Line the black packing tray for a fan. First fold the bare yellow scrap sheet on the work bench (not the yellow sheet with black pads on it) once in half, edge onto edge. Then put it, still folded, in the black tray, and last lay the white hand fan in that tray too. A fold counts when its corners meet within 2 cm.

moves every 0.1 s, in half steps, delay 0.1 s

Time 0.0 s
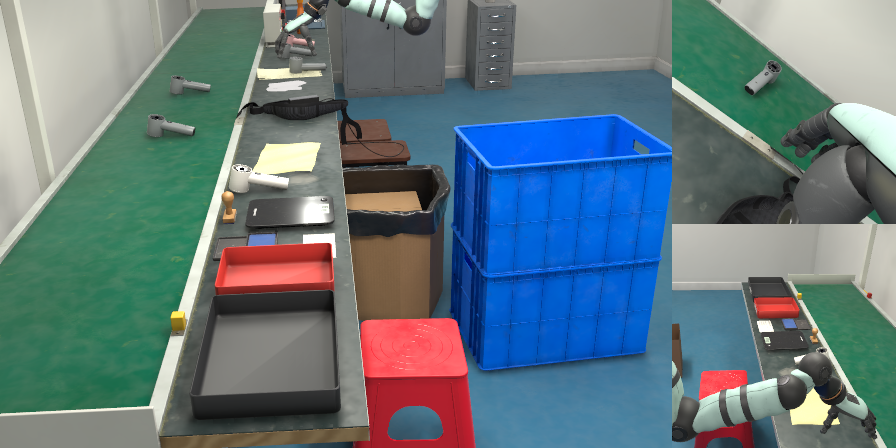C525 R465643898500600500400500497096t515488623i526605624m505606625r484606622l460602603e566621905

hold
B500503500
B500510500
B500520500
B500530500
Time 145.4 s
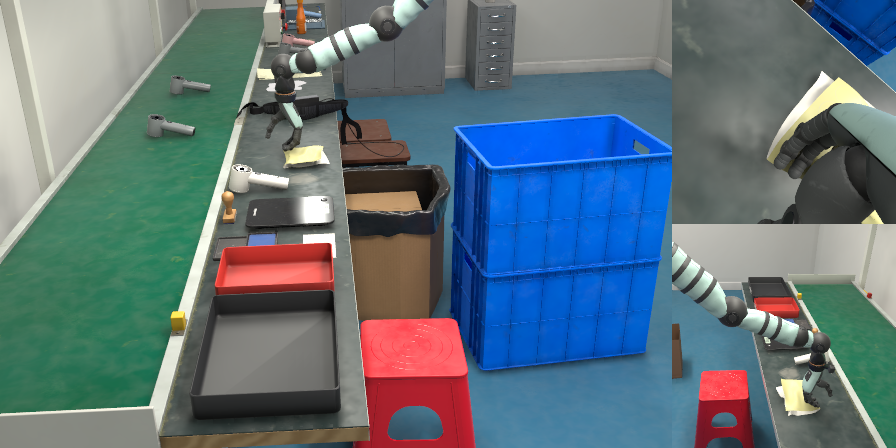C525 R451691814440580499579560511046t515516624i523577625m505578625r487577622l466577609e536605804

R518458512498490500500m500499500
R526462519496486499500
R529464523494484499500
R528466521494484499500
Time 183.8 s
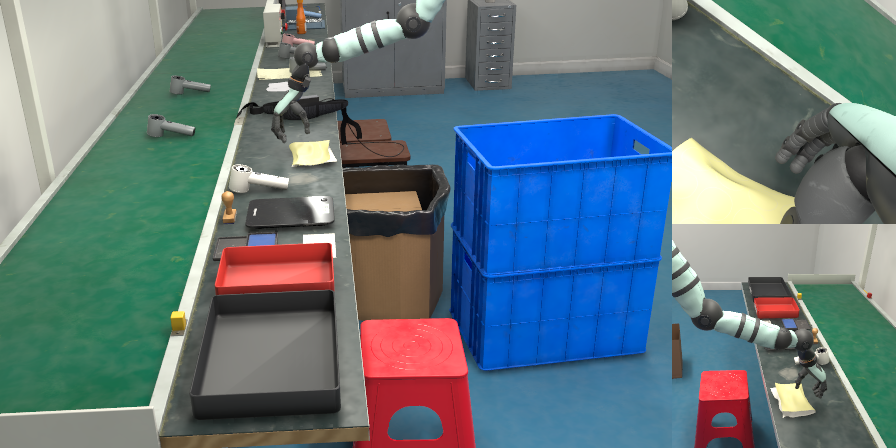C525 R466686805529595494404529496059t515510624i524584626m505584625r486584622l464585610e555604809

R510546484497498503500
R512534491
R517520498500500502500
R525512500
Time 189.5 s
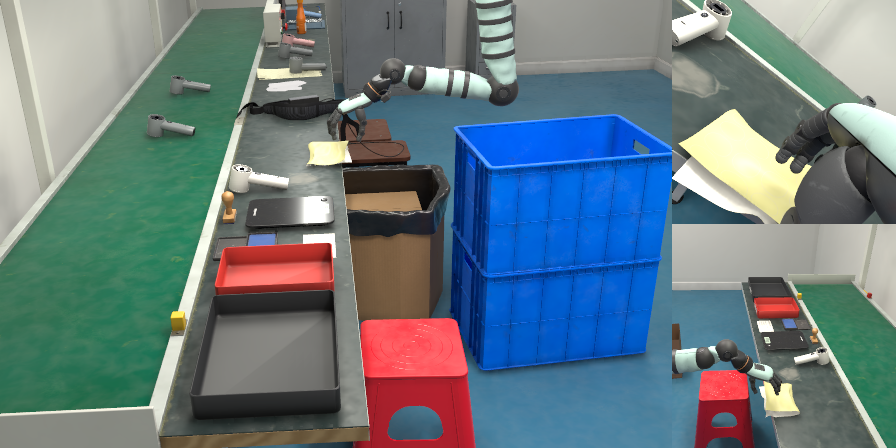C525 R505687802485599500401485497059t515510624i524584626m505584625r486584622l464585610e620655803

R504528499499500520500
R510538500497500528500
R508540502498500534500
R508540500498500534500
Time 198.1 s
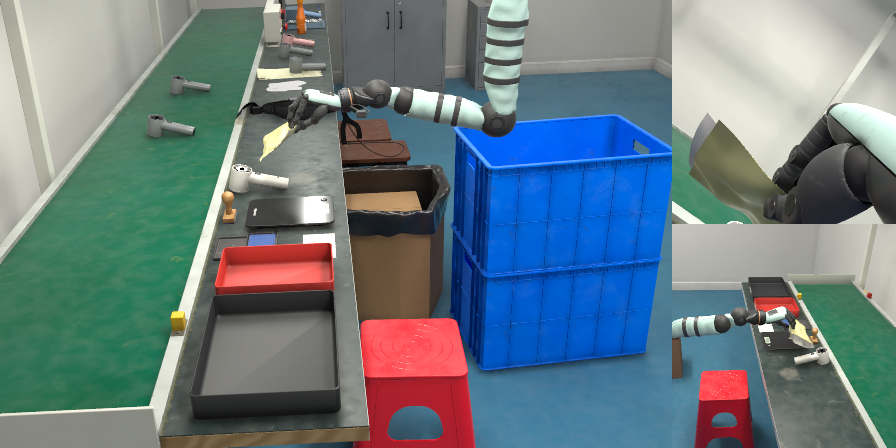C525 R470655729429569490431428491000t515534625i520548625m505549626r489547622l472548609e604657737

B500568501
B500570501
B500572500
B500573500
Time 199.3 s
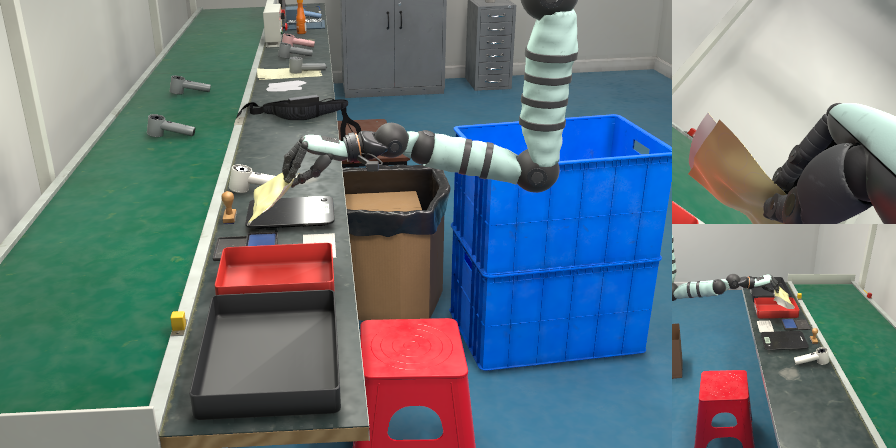C525 R473655633429569490431428490000t515534625i520548625m505549626r489547622l472548609e608657641

B501570500
B501568500
B500566501
B500564501
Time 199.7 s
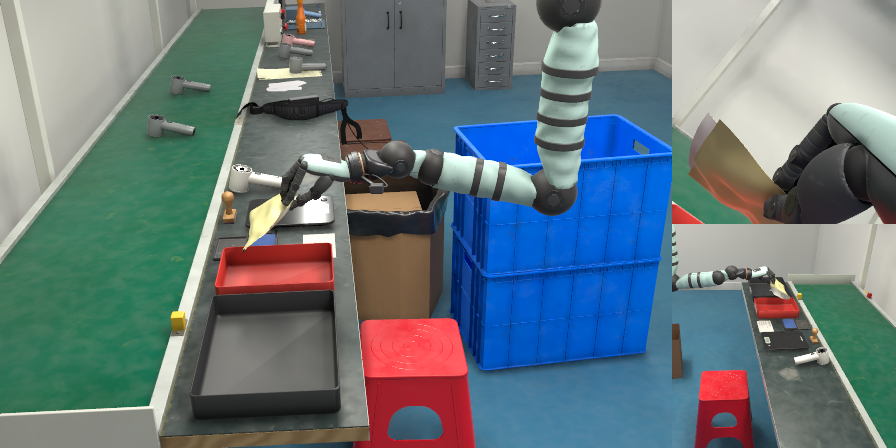C525 R474655602429569490431428490000t515534625i520548625m505549626r489547622l472548609e608657610

B500562500
B501559500
B501556500
B500553500
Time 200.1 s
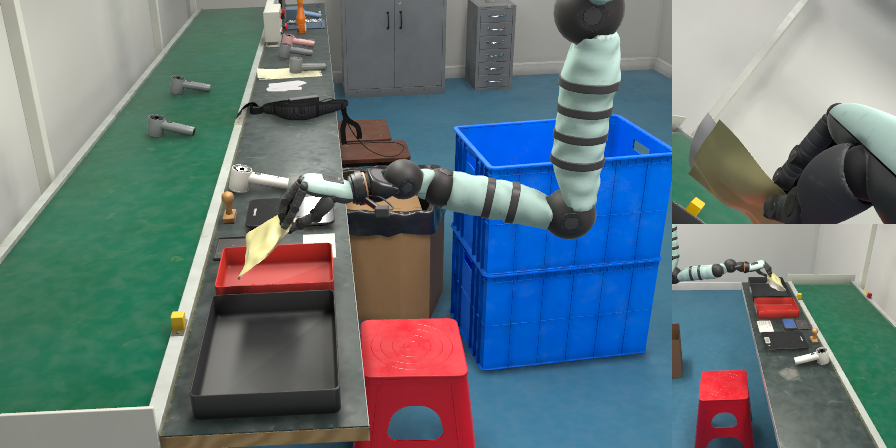C525 R475655575429569490431428490000t515534625i520548625m505549626r489547622l472548609e609657583

B500550500
B500546500
B500543500
B500540500
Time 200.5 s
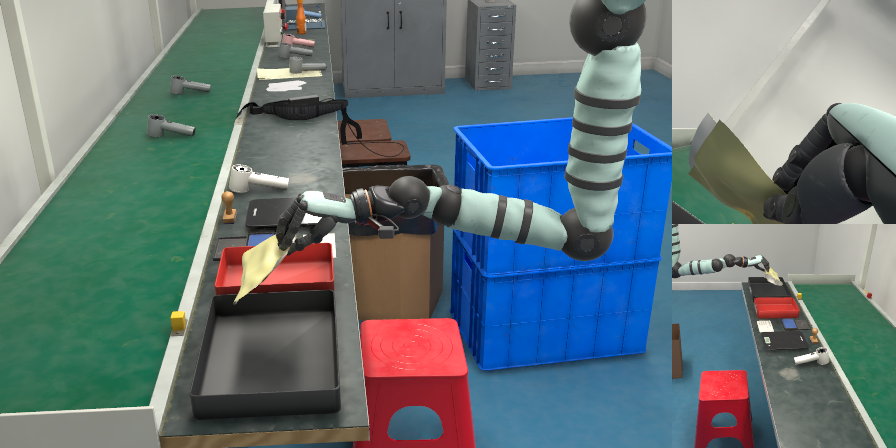C525 R476655553429569490431428490000t515534625i520548625m505549626r489547622l472548609e610657560

B501536501
B501531501
B500527500
B500523500
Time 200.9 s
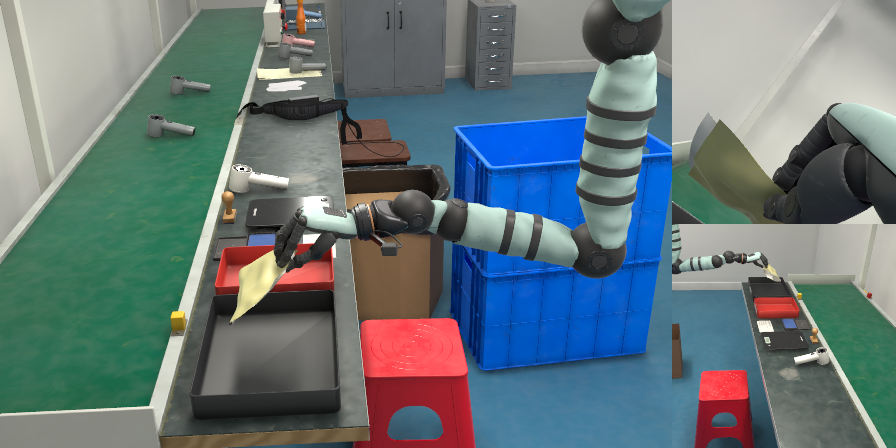C525 R476655538429569490431428490000t515534625i520548625m505549626r489547622l472548609e611657544

B500519500
B500514500
B500509500
B500505500
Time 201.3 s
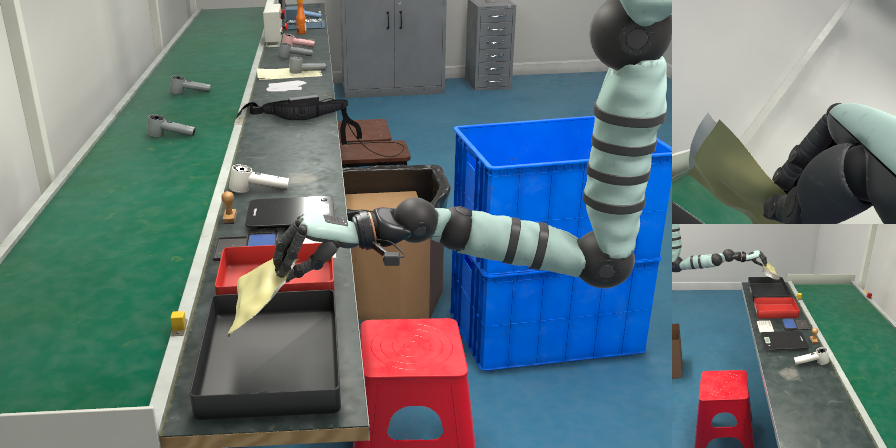C525 R477655530429569490431428490000t515534625i520548625m505549626r489547622l472548609e611657535

hold
hold
hold
R488528507500500490500
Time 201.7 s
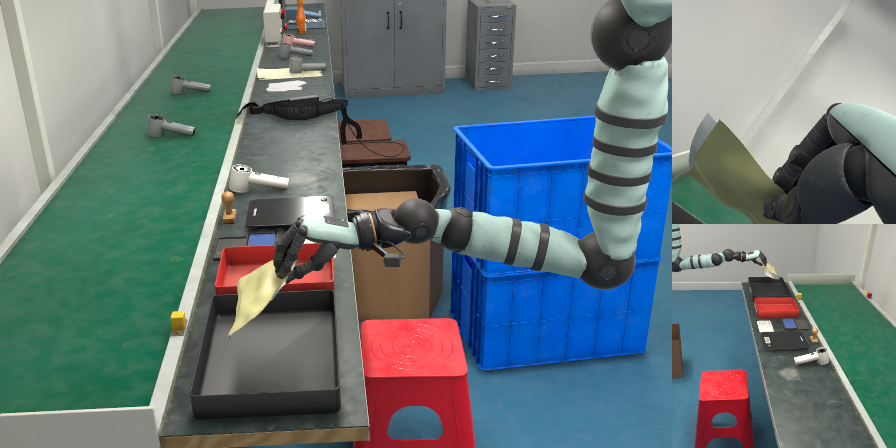C525 R477655530429569490431428490000t515534625i520548625m505549626r489547622l472548609e611657534

R478556515503502480500
R471570518504502474500
R474578514505502472500
R485578511504502476500
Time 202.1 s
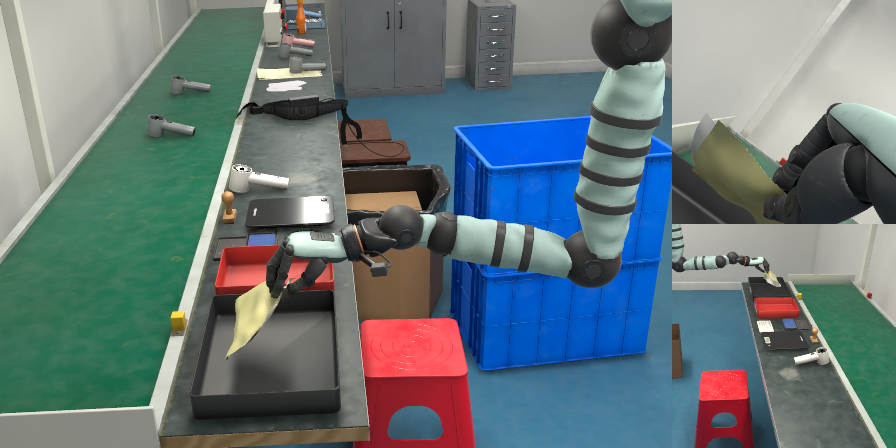C525 R472668533440580492421440490000t515535625i520548625m505549626r489547622l472548609e606657535

R497572505502502482500
R504568501501502486500
R504564499503502488500
R504556501503502488500
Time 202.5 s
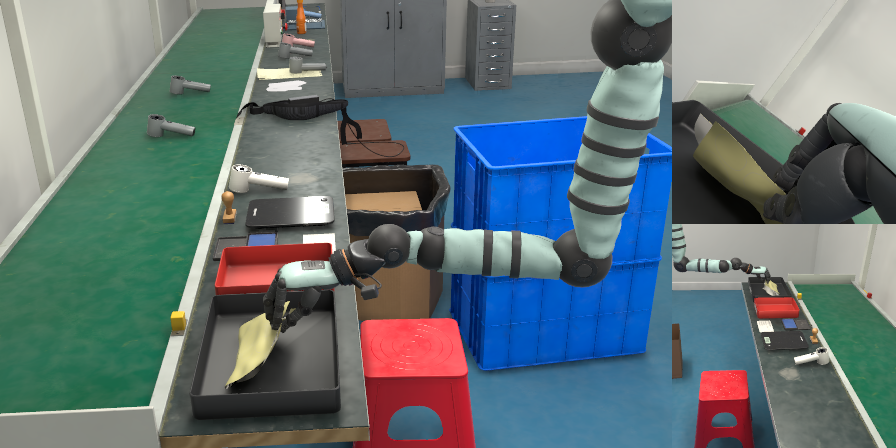C525 R472684534451587494414451490000t515534625i520548625m505549626r489547622l472548609e602656536

R506548501501500488500
R506542499501500486500
R506538499501500488500
R504522499502500492500
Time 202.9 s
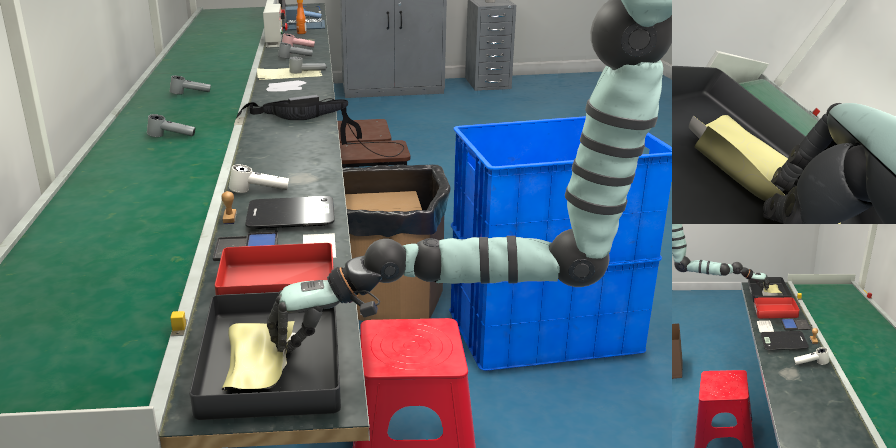C525 R473695534460591495409459490000t515534625i520548625m505549626r489547622l472548609e601656536

hold
R500502500500500500500
hold
hold
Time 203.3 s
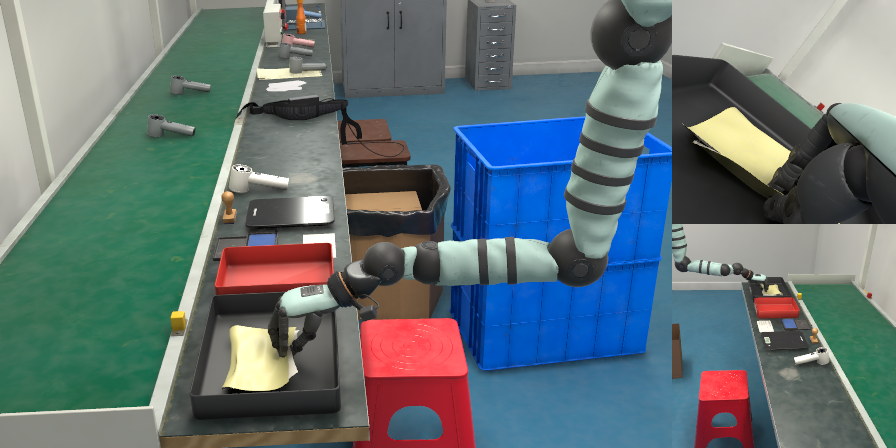C525 R474697534461592496409461490000t515534625i520548625m505549626r489547622l472548609e600656536

Ri499493497l500501500
Rt501511496i500499499m500500498r500505500l499505500
Rt500500498i501511502m500511500r499510500l498512501
Rt500493499i502518501m500513500r498518500l496517500
Rt500492500i502518501m500512500l498512500
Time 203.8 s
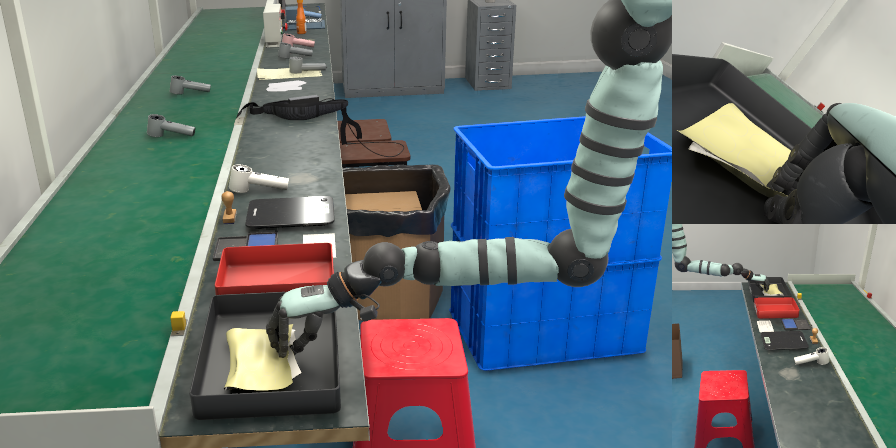C525 R474697534461592496408461490004t515535624i521552626m505556625r489554622l470556610e600656536

Ri501514499m500509499l499505499
Rt500494501i501505499m500505500r500504500l499504500
Rt500494500
hold
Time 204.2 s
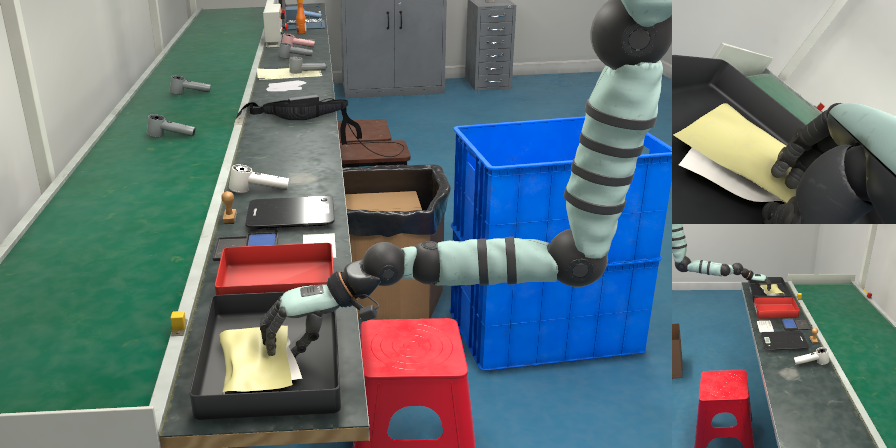C525 R474697534461592496409461490022t515530624i522567626m505567625r487567622l468567609e600656536

Rt500494501
hold
Rt500495501
Rt500495501
hold
Rt499494501
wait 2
R520498501
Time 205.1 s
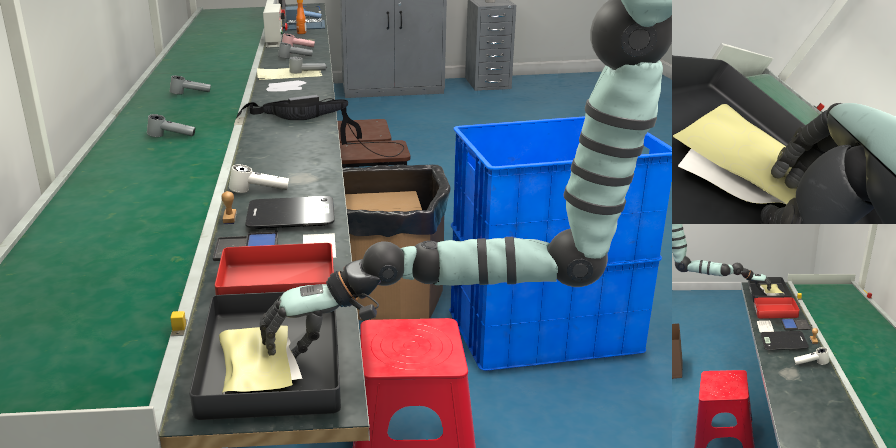C525 R474696534461592496409461490025t515527624i522567625m505567626r487567622l468568610e600656536

R536490502
R537478501500500498500t500496501
R522460501501498494500t500502500
R510438500500498490500t501504500
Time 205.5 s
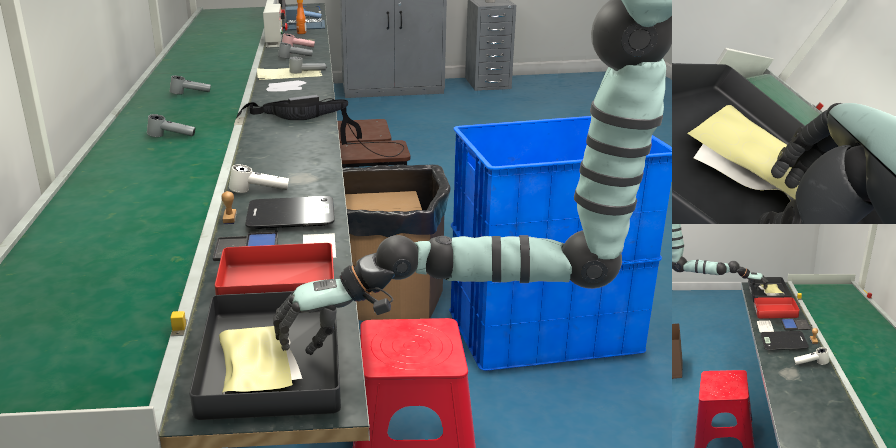C525 R480693534463593496408462489030t514522625i522567625m505567626r487567622l468568610e605657535

R503422497501496488500t500505499
R494428480505490489500
R488442464509482490500
R483460449512474491500
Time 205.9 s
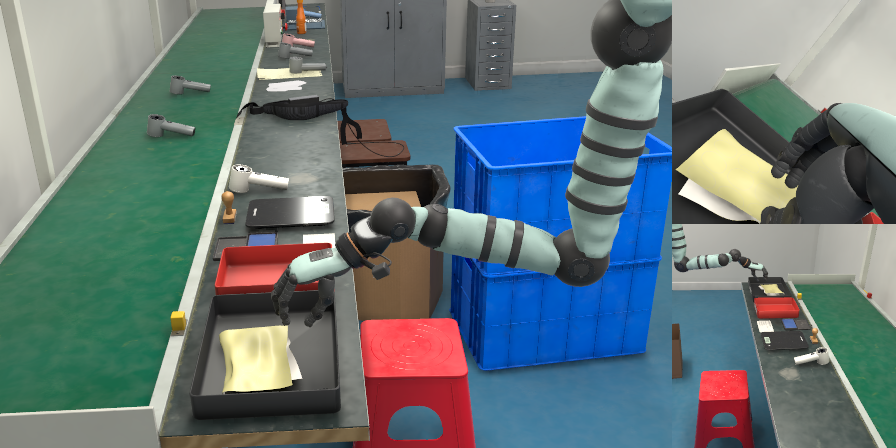C525 R481678531470595497406470483025t515527624i522567625m505567626r487567622l468568610e601656536

R480474444514472493500
R486488462509482496500
R495498485
hold
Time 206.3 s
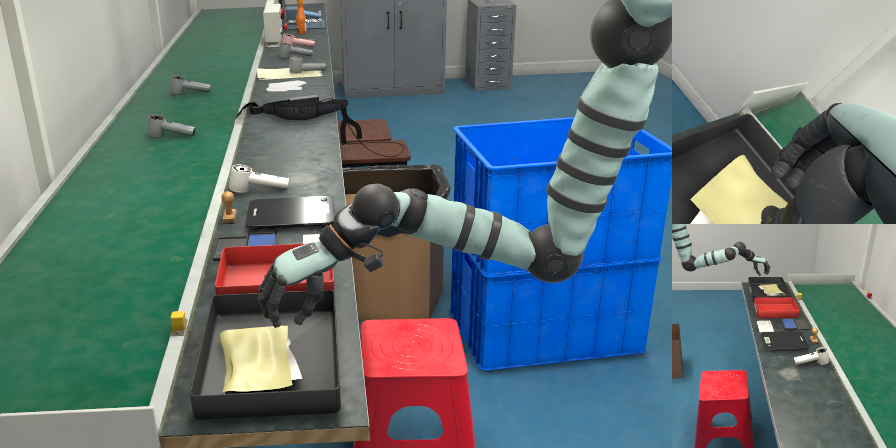C525 R478673522475597500409476467025t515527624i522567625m505567626r487567622l468568610e590655537

hold
R488492471505486497500t500497500i500502500m500502500r500502500l500502500
R479484442512472495500t500494500i501506500m500506500r499506500l499505500
R471478431515468495500t500491500i501509500m500509500r499509500l498508500
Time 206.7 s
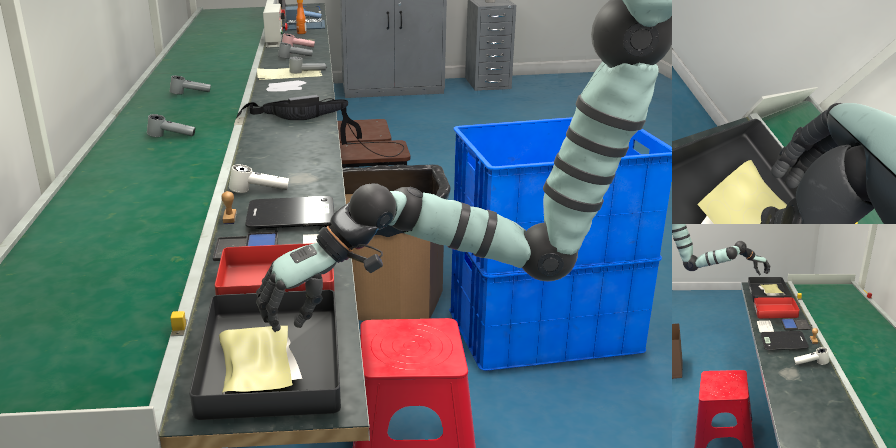C525 R477672518476597501411479459028t515525624i522568625m505568626r487568622l467569610e587654537

R477480431515468495500t500490500i501510500m500510500r499510500l498510500
R482484430514468493500t500489500i501510500m500510500r499510500l498510500
R479486431514466495500t500489500i501510500m500510500r499510500l498509500
R486492439512466501500t500492500i501508500m500508500r499508500l499507500
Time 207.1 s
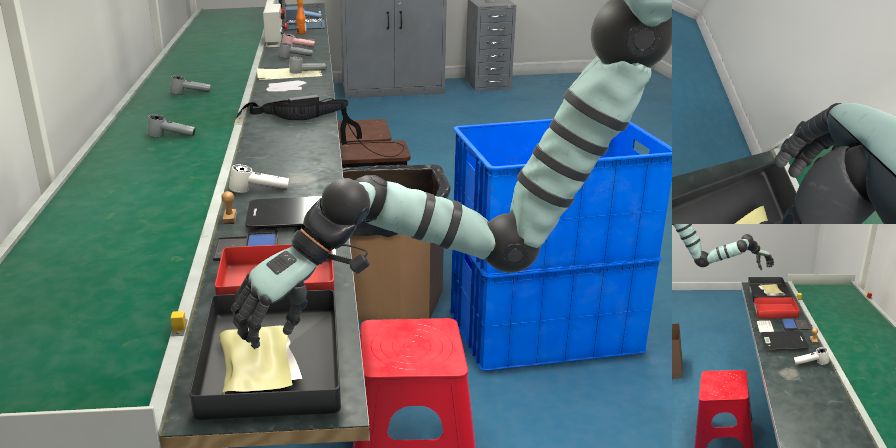C525 R472668503479597507423488437053t515513624i524581625m505581626r486581622l465582610e571648536

R494498445509468506500
R498502448506466508500
R495502450506466508500
R494502449506466508500
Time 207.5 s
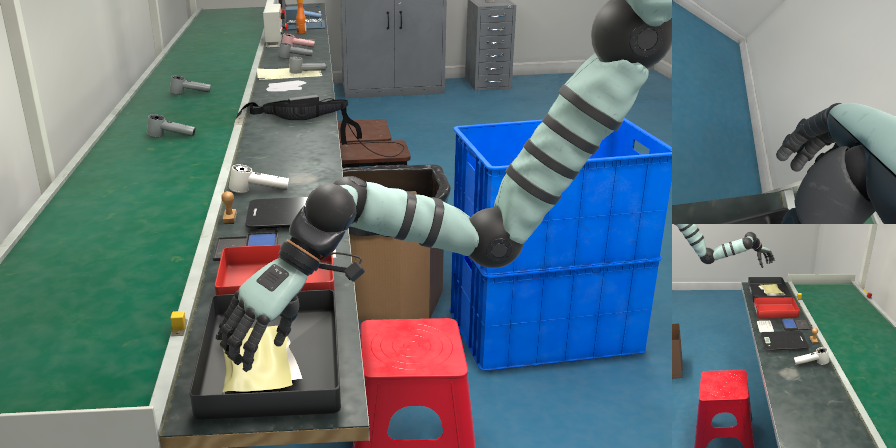C525 R470668491472596508443491419065t514507624i524587625m505587626r486587622l464587610e563644533

R498504448506466508500
R498504448508466510500
R498504448508466510500
R496504448506468508500
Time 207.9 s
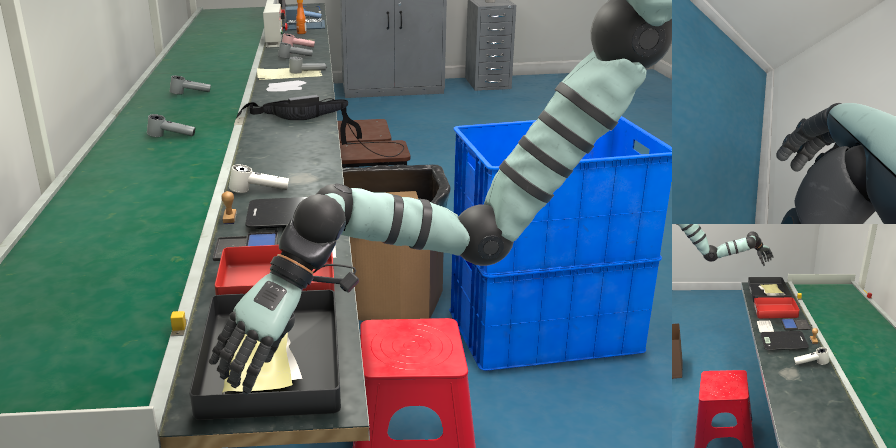C525 R469669479464593506467493406065t514507624i524587625m505587626r486587622l464587610e559641529

R495504450506468508500
R497504450508466508500
R499504452508468508500
R497502460504474507500
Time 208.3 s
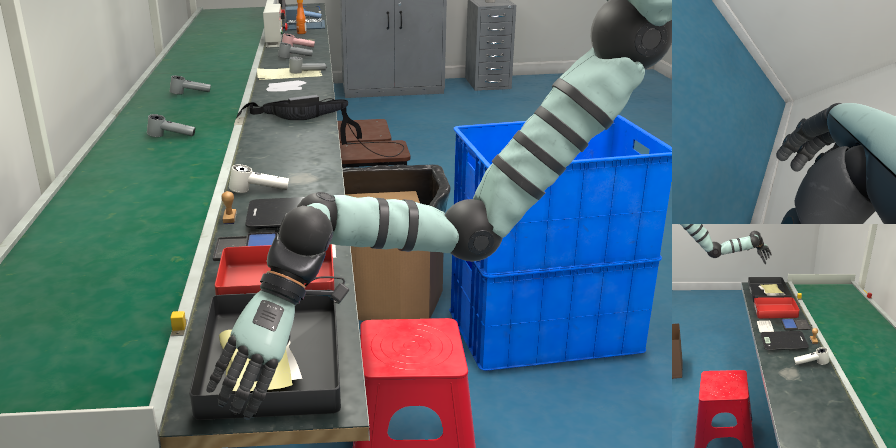C525 R468669468458591502492498400065t514507624i524587625m505587626r486587622l464587610e553637525

R498502473503482505500
R499502487501490502500
hold
hold
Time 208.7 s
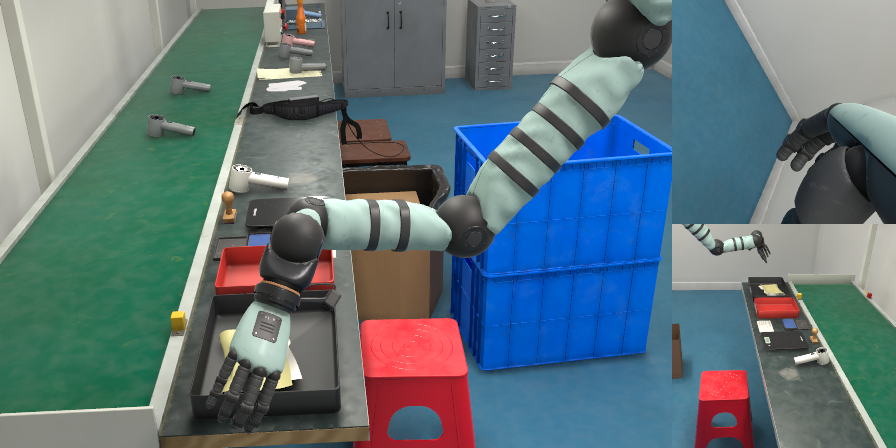C525 R467670462455589498504500400065t514507624i524587625m505587626r486588622l464587610e550634522

hold
B500499500
B500496500
B500492500
B500487500
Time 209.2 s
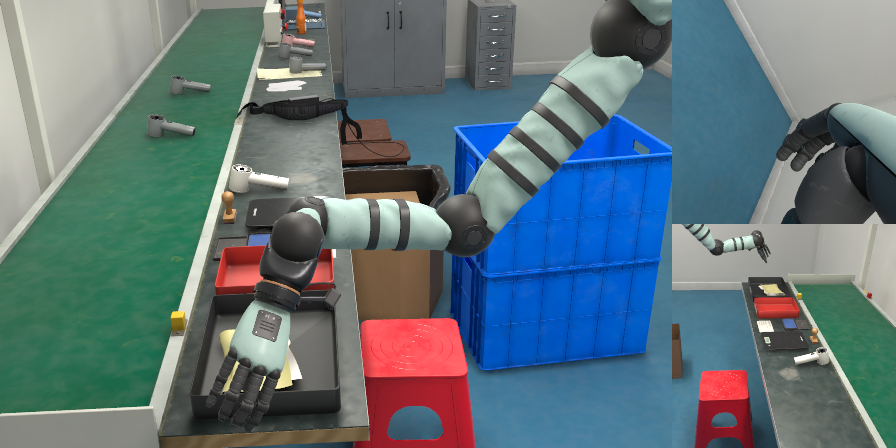C525 R467670463455589498503500400065t514507624i524587625m505587626r486588622l464587610e550634523

B500483500
B500478500
B500474500
B500470500
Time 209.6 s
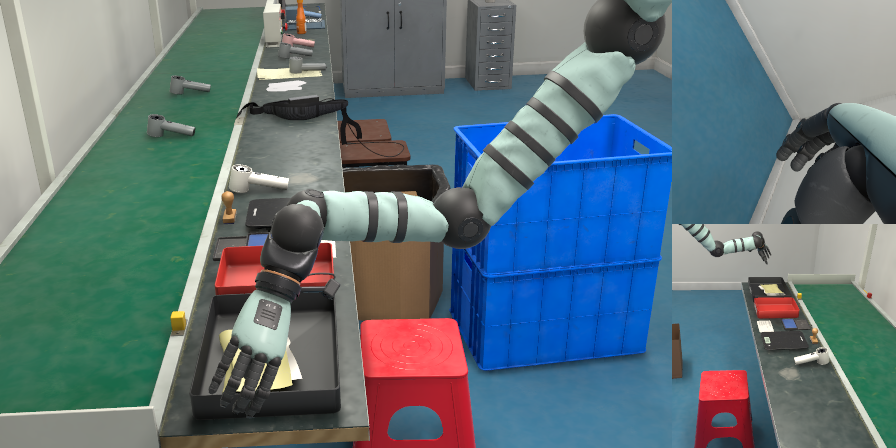C525 R467670472455589498503500400065t514507624i524587625m505587626r486588622l464587610e550634530

B499467500
B499462500
B500459500
B500455500
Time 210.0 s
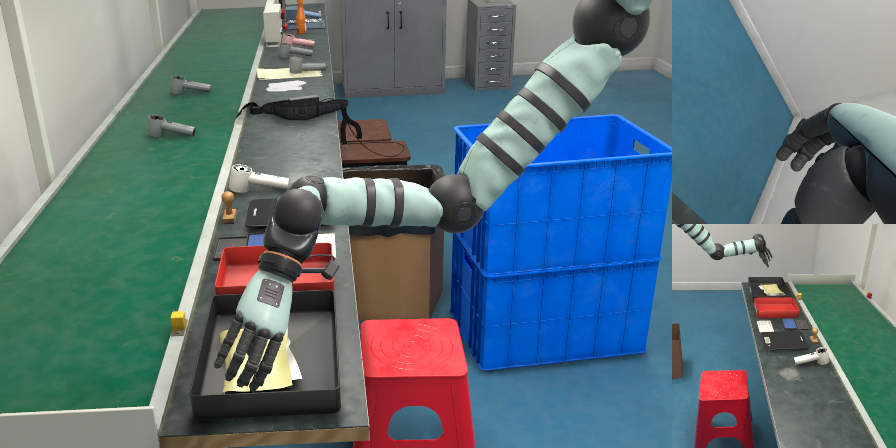C525 R466670487455589498503500400065t514507624i524587625m505587626r486588622l464587610e549634545

B500452500
B499448500
B499445500
B500443500
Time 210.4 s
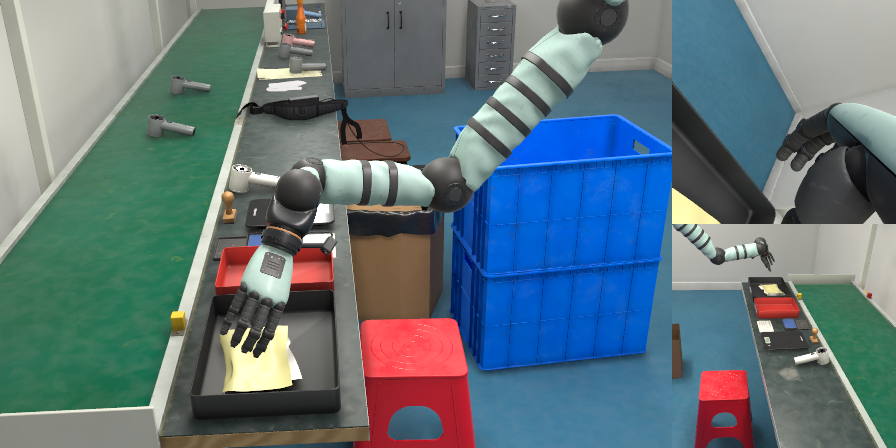C525 R466670509455589498503500400065t514507624i524587625m505587626r486588622l464587610e549634566

B500440500
B500437500
B499435500
B499433500
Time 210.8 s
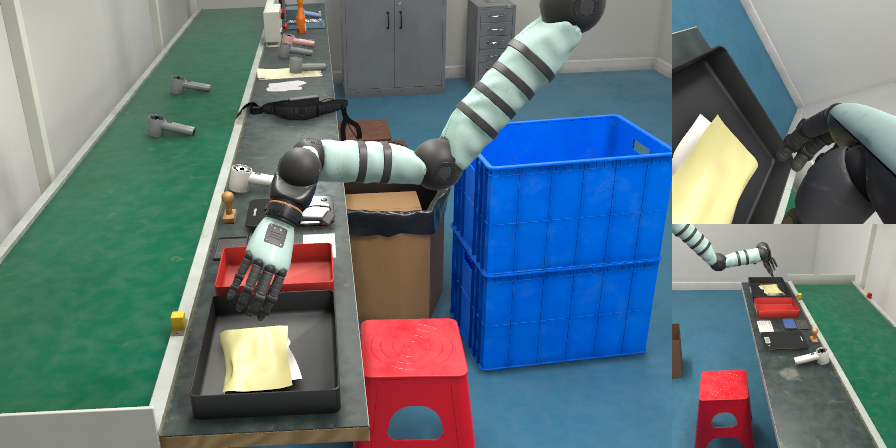C525 R465670537455589498503500400065t514507624i524587625m505587626r486588622l464587610e548634593

B499431500
B500430500
B500429500
B499427500
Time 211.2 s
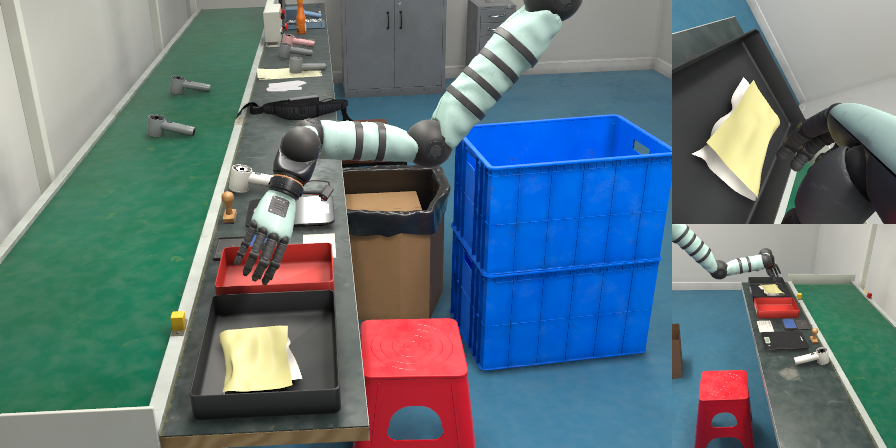C525 R464670567455589498503500400065t514507624i524587625m505587626r486588622l464587610e547634623

B499427500
B500426500
B500426499
B499425499
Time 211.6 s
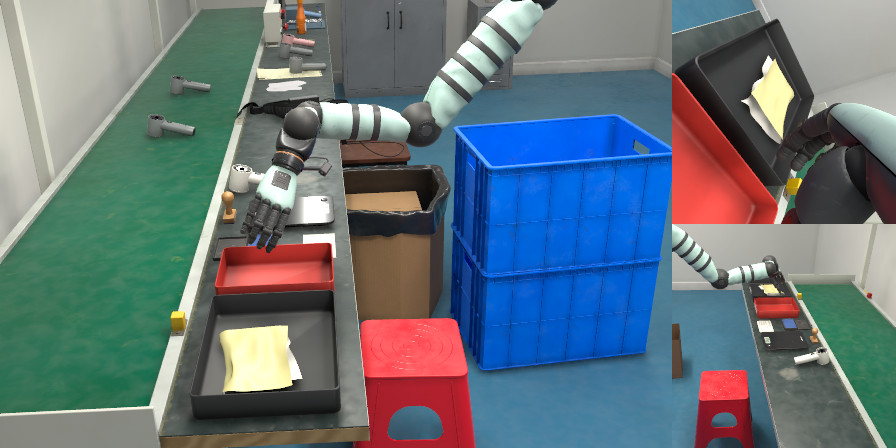C525 R463670600455589498503500400065t514507624i524587625m505587626r486588622l464587610e546634656

B499426500
B500427501
B500428500
B499429500
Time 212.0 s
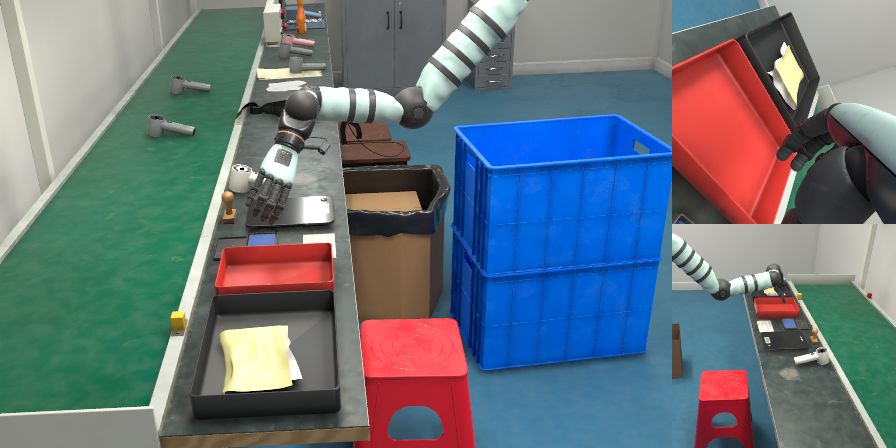C525 R461670633455589498503500400065t514507624i524587625m505587626r486588622l464587610e545634689

B499430500
B500431500
B500433500
B499435500
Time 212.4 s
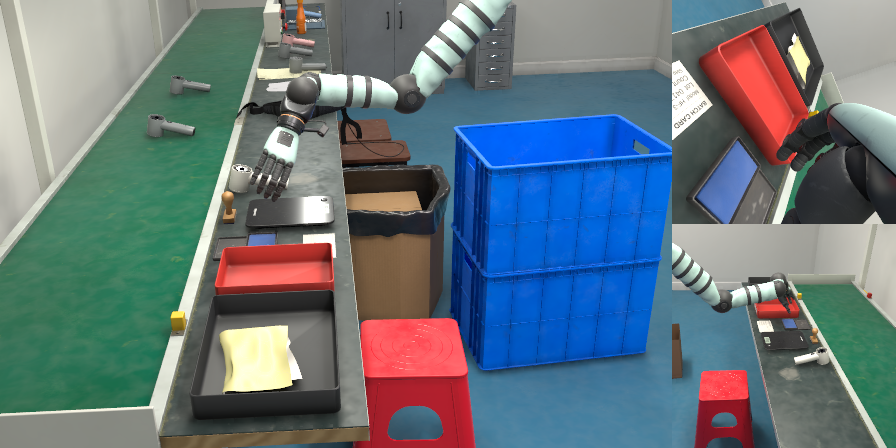C525 R460670664455589498503500400065t514507624i524587625m505587626r486588622l464587610e544634720

B499437500
B500440500
B500443500
B499446500
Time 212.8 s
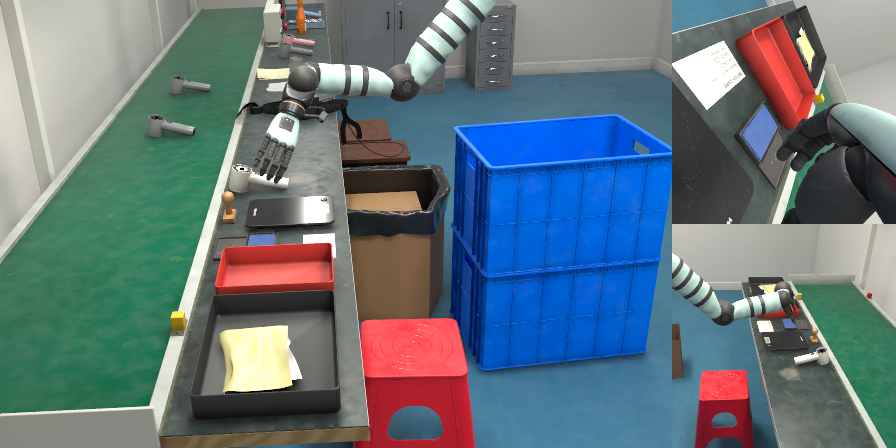C525 R460670692455589498503500400065t514507624i524587625m505587626r486588622l464587610e543634748

B499449500
B500452500
B500455500
B500459500
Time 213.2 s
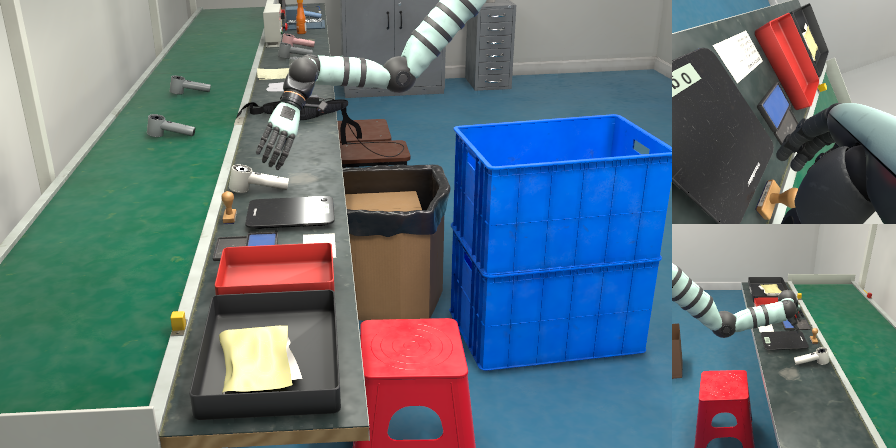C525 R459670714455589498503500400065t514507624i524587625m505587626r486588622l464587610e542634771

B500462500
B500466500
B500471500
B500475500
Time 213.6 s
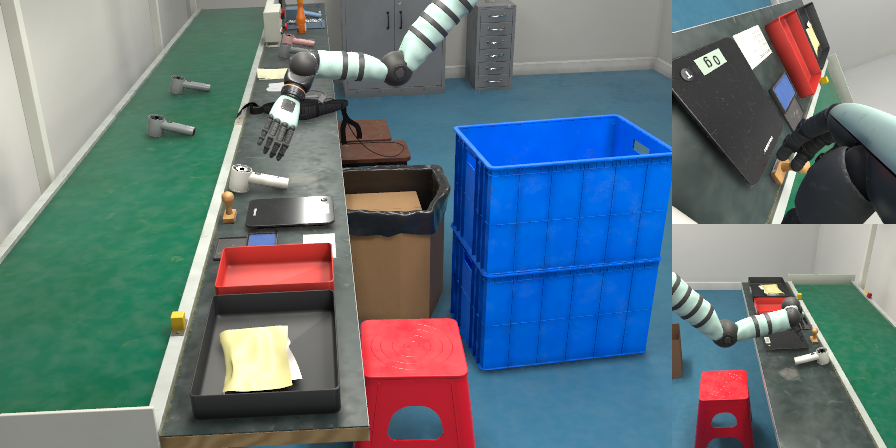C525 R458670730455589498503500400065t514507624i524587625m505587626r486588622l464587610e541634788

B499479500
B499483500
B500487500
B500492500
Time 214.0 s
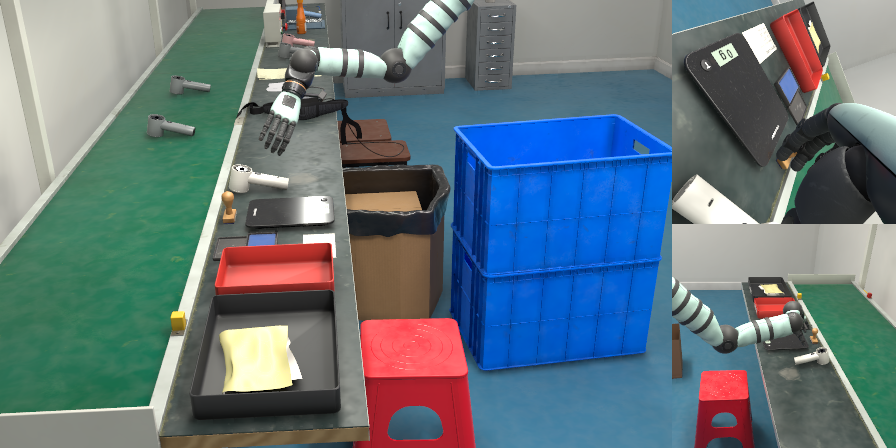C525 R458670739455589498503500400065t514507624i524587625m505587626r486588622l464587610e541634798

B500496500
hold
hold
R488520499
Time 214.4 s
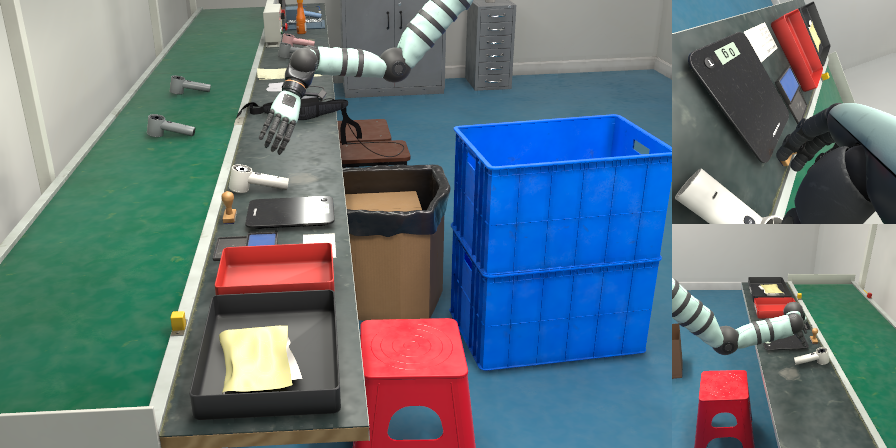C525 R458670740455589498503500400065t514507624i524587625m505587626r486588622l464587610e541634800

R476544496
R470558497
R468560497
R471554499
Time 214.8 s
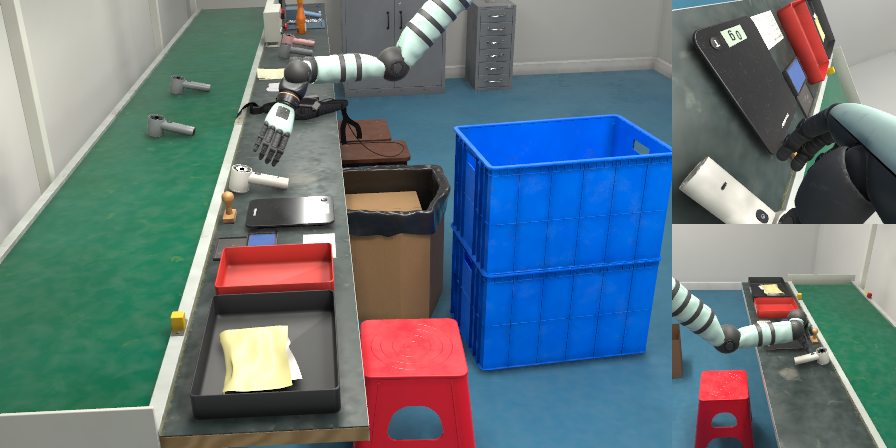C525 R453680739455589498503500400065t514507624i524587625m505587626r486588622l464587610e540633799

R476544498
R480538499
R482534500
R484532500
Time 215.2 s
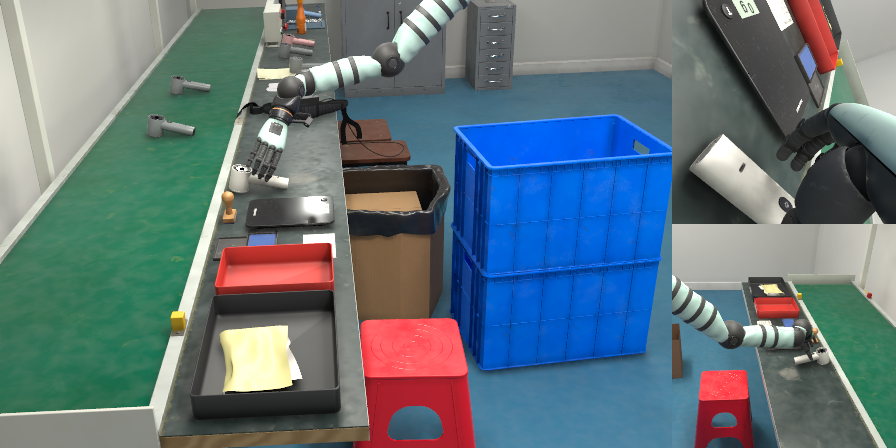C525 R448689739455589498503500400065t514507624i524587625m505587626r486588622l464587610e537629798

R486530499
R492516500
hold
hold
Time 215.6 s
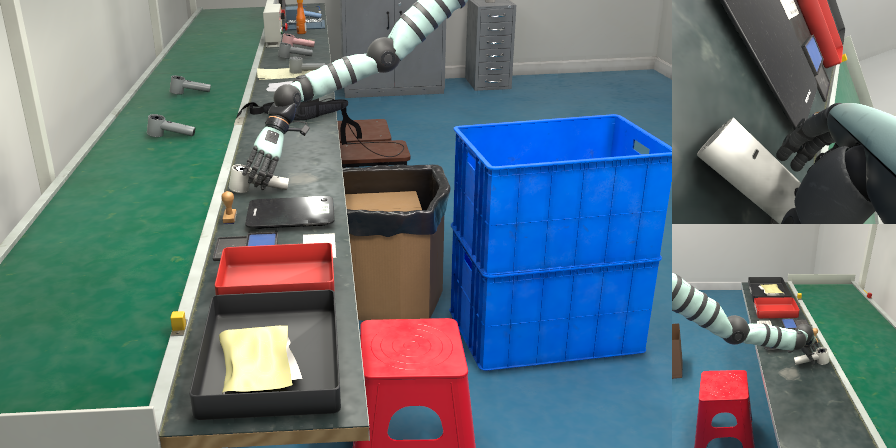C525 R445694739455589498503500400065t514507624i524587625m505587626r486588622l464587610e533625797

R500502500
hold
hold
Rt501503500i500498500m500498500r500499500
Rt501506500i499495500m500495500r500495500l501497500
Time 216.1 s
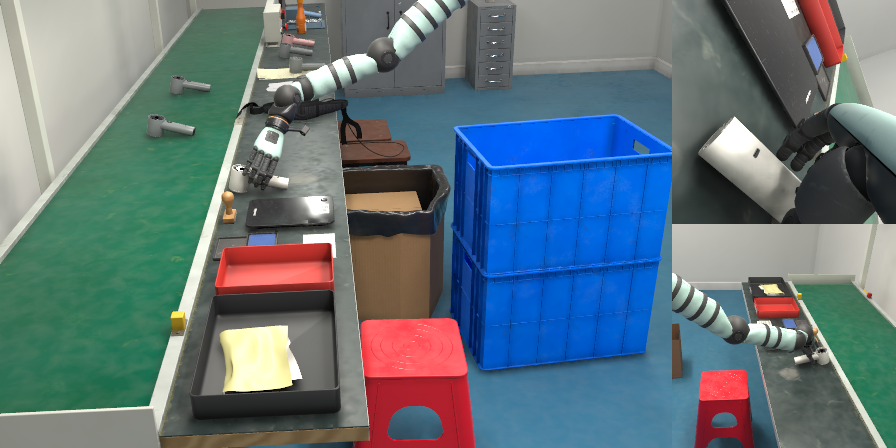C525 R445694739455589498503500400065t514507624i524587625m505587626r486587622l464587610e533625797

Rt500506500i499495500
Rt500505500i500495500m500495500r500495500l501497499
Rt500504500i500495500m500495500r500495500l501497499
Rt500504500i500495500m500495500r500495500l501496500
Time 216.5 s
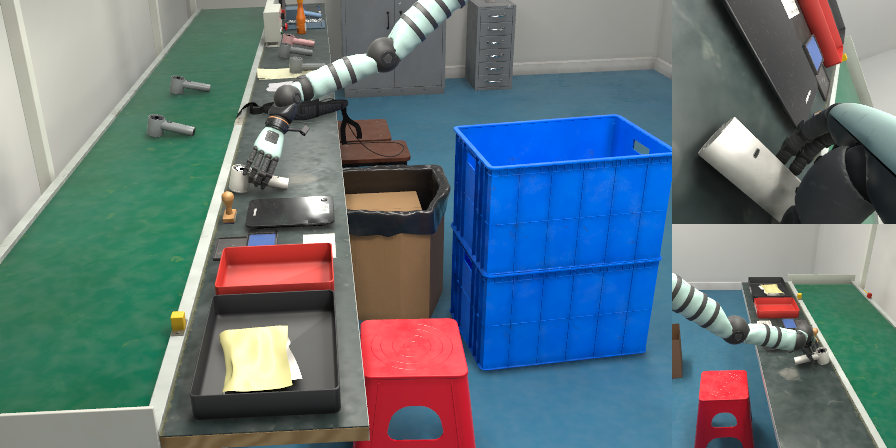C525 R445694739455589498503500400052t515514624i524581625m505581626r486582622l464583609e533625797

Rt500504500i500495500m500494500r500495500l501495500
Rt500503500i500495500m500494500r500495500l501495500
Rt500504500i500495500m500494500r500495500l501496500
Ri500495500m500494500r500495500l501495500
